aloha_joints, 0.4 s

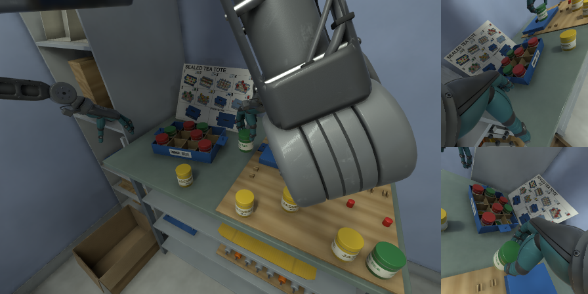R joints -28 28 0 115 -135 52 146, 348 -270 158, 0 0 -100, 79 62 0, 47, tips 15 13 124, 24 76 125, 7 75 125, -10 42 56. L joints -27 48 -20 111 45 -32 -23, 303 246 114, 0 0 -100, -71 71 0, 96, tips 15 12 123, 21 -106 124, 4 -106 125, -13 -107 122. Torso joints 611. Base. Camera -242 -350 532, 77 23 -59, 26 -97 -5
[-0.467, 0.834, -0.350, 1.944, 0.788, -0.558, -0.407, 1.00, 0.015, 0.012, 0.123, 0.021, -0.106, 0.124, 0.004, -0.106, 0.125, -0.013, -0.107, 0.122, -0.489, 0.494, 0.000, 2.000, -2.358, 0.907, 2.541, 0.49, 0.015, 0.013, 0.124, 0.024, 0.076, 0.125, 0.007, 0.075, 0.125, -0.010, 0.042, 0.056, 0.611, 0.000, 0.000, 0.000]

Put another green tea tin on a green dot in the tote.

[-0.466, 0.834, -0.352, 1.943, 0.791, -0.557, -0.408, 1.00, 0.015, 0.012, 0.123, 0.021, -0.106, 0.124, 0.004, -0.106, 0.125, -0.013, -0.107, 0.122, -0.307, 0.369, -0.155, 1.939, -2.544, 0.984, 2.625, 0.34, 0.015, 0.028, 0.122, 0.023, 0.068, 0.124, 0.007, 0.068, 0.123, -0.010, 0.042, 0.056, 0.611, 0.000, 0.000, 0.000]
